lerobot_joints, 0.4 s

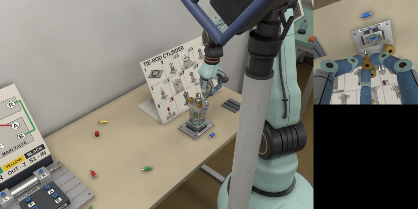R joints 19 14 118 2 44 -73, 389 -132 189, 0 1 -100, 62 78 1, 14, tips 0 -13 146, 15 8 147, -13 8 146. Torso joints 320. Base. Camera -307 653 916, 64 -47 -61, -60 -80 0
{"j1.pos": 19.2, "j2.pos": 13.8, "j3.pos": 118.3, "j4.pos": 2.5, "j5.pos": 44.2, "j6.pos": -72.6, "grip.pos": 10, "thumb_x.pos": 0.0, "thumb_y.pos": -12.9, "thumb_z.pos": 146.3, "index_x.pos": 14.6, "index_y.pos": 8.1, "index_z.pos": 146.7, "middle_x.pos": -13.3, "middle_y.pos": 8.1, "middle_z.pos": 146.2, "t1.pos": 319.8, "forward.pos": 0.0, "left.pos": 0.0, "turn_left.pos": 0.0}

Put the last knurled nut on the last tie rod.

{"j1.pos": 19.1, "j2.pos": 14.4, "j3.pos": 118.6, "j4.pos": 2.1, "j5.pos": 43.3, "j6.pos": -73.4, "grip.pos": 0, "thumb_x.pos": 0.0, "thumb_y.pos": -5.4, "thumb_z.pos": 143.1, "index_x.pos": 2.6, "index_y.pos": 2.1, "index_z.pos": 139.7, "middle_x.pos": -2.6, "middle_y.pos": 3.0, "middle_z.pos": 140.7, "t1.pos": 319.8, "forward.pos": -0.1, "left.pos": 0.0, "turn_left.pos": 0.0}
